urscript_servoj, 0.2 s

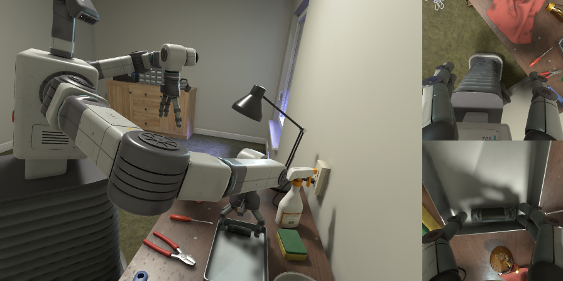R joints 74 81 -81 95 -96 74 62, 485 -475 786, 0 0 -100, -66 75 0, 91, tips 0 -55 145, 12 53 147, -12 53 147. L joints 113 11 -85 94 -77 96 -6, 407 -81 1054, 0 0 -100, 0 -100 0, 126, tips 0 75 145, 12 -74 147, -12 -74 147. Torso joints 205. Camera 49 -885 1297, 54 77 -35, 83 -54 9
servoj([1.2871, 1.4201, -1.4070, 1.6510, -1.6685, 1.2879, 1.0897]) # right
rq_move(72) # right
set_thumb([0.000, -0.055, 0.145]) # right
set_index([0.012, 0.053, 0.147]) # right
set_middle([-0.012, 0.053, 0.147]) # right
servoj([1.9781, 0.1921, -1.4893, 1.6364, -1.3368, 1.6783, -0.1038]) # left
rq_move(0) # left
set_thumb([0.000, 0.075, 0.145]) # left
set_index([0.012, -0.074, 0.147]) # left
set_middle([-0.012, -0.074, 0.147]) # left
set_torso([0.205])

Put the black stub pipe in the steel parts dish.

rq_move(102) # right
set_thumb([0.000, -0.044, 0.145]) # right
set_index([0.012, 0.045, 0.147]) # right
set_middle([-0.012, 0.045, 0.147]) # right
